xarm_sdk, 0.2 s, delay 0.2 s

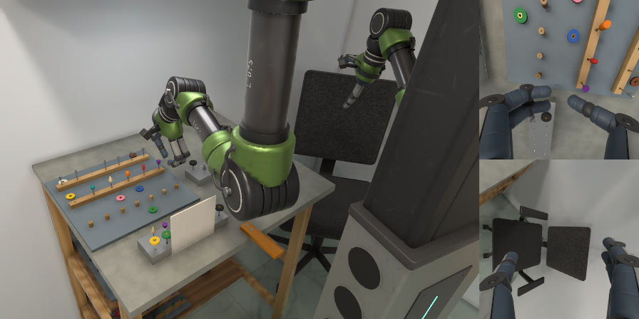R 430 -311 260, 73 -19 -65, 61 -23 76, 126, tips 0 -75 146, 12 74 147, -12 74 147. L 455 244 77, 1 -1 -100, 94 34 0, 21, tips 0 20 130, 12 -19 130, -12 -18 131. Base. Camera -324 471 629, 72 -42 -55, -45 -89 9
right.set_servo_cartesian([430.0, -310.6, 260.3, 130.7, -2.9, 72.6])
right.set_gripper_position(850)
right.move_thumb(0.0, -74.9, 145.6)
right.move_index(11.5, 73.7, 146.7)
right.move_middle(-11.5, 73.7, 146.7)
left.set_servo_cartesian([454.5, 243.6, 77.1, 179.8, 0.5, 109.8])
left.set_gripper_position(145)
left.move_thumb(0.0, 20.1, 129.9)
left.move_index(11.5, -18.7, 130.4)
left.move_middle(-11.5, -18.3, 130.7)
base.move(0.0, 0.0, 0.0)

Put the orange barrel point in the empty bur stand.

right.set_servo_cartesian([430.0, -310.9, 260.2, 130.6, -2.8, 72.6])
right.move_thumb(0.0, -74.8, 145.6)
right.move_index(11.5, 73.6, 146.8)
right.move_middle(-11.5, 73.6, 146.8)
left.set_servo_cartesian([473.3, 339.6, 79.4, 179.8, 0.0, 123.8])
left.set_gripper_position(146)
left.move_thumb(0.0, 20.2, 129.8)
left.move_index(11.5, -18.9, 130.3)
left.move_middle(-11.5, -17.6, 130.6)
